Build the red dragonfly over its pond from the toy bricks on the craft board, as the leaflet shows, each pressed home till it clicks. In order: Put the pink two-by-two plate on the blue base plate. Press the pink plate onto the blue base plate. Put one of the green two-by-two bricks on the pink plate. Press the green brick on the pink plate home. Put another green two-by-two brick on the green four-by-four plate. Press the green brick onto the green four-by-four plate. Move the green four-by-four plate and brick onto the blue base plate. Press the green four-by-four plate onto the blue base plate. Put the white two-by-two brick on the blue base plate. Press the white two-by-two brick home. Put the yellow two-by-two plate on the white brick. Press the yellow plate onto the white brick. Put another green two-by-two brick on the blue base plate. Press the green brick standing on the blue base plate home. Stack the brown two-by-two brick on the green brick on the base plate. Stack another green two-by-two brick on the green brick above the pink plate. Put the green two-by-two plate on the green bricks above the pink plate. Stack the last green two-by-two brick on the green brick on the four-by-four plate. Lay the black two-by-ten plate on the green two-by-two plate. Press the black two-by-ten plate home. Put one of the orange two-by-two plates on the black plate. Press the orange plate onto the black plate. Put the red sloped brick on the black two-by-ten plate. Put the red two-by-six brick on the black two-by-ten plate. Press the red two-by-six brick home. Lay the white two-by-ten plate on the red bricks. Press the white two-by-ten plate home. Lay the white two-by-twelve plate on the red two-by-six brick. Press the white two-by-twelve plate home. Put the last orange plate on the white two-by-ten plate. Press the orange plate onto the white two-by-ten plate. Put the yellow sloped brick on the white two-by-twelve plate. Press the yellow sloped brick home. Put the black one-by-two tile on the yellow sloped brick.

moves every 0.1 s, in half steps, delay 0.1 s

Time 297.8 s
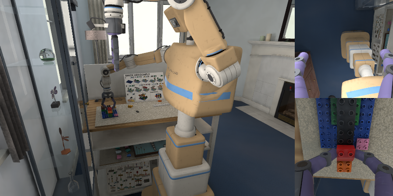C522 R420643559500600503596500529025t500482644i500523645e469552563 L472531399496600499477500597126t500575646i500426647e528475400

hold
R505506497
R505498497
R505496495
R503498493
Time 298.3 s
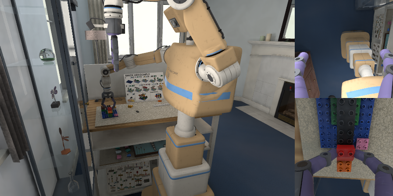C522 R420642559500600503596499529025t500482644i500523645e469552564 L472531400496600499477500597126t500575646i500426647e528475400

R503502495
R505504497
R505508497
R505512497
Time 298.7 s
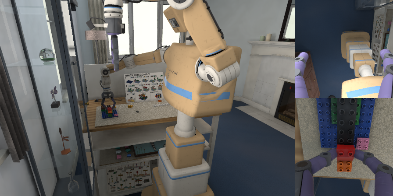C522 R420642558500600503596499529025t500482644i500523645e469552564 L472530400496600499477500597126t500575646i500426647e528475399

R505514497
R505512497
R505512497
hold
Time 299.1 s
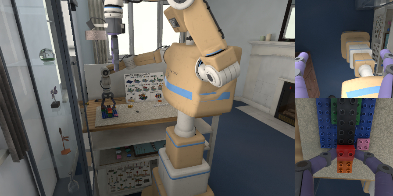C522 R420643558500600503596500529025t500482644i500523645e469553563 L472530400496600499477500597126t500575646i500426647e528475400

hold
R505504497
R505498497t500517493i500472489
R505498497t500506498i500490498
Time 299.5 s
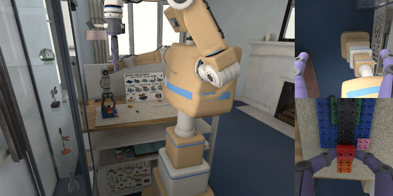C522 R420643558500600503596499529025t500482644i500523645e468553563 L472531400496600499477500597126t500575646i500426647e528475400

Rt500499500i500501500
Rt500497500i500503500
Rt500496500i500504500
hold
